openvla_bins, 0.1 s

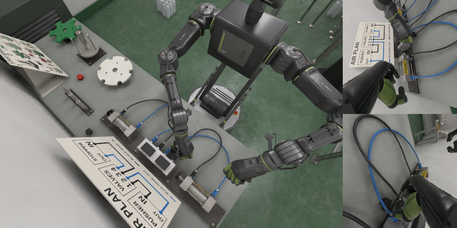R 33 190 830, -44 60 67, 77 63 -7, 16, tips 17 25 107, 17 69 108, 7 44 71, -10 40 65, -21 39 59. L 250 256 666, -7 83 56, 99 14 -9, 14, tips 17 -26 106, 17 -68 108, 7 -43 74, -10 -40 66, -22 -39 59. Base. Camera 885, -3 -39 -92

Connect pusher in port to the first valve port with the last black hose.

130 116 120 123 132 134 38 128 128 128 128 128 128 128 128 128 128 128 128 128 128 128 128 128 128 128 128 128 39 128 128 128 128 128 128 128 128 128 128 128 128 128 128 128 128 128 128
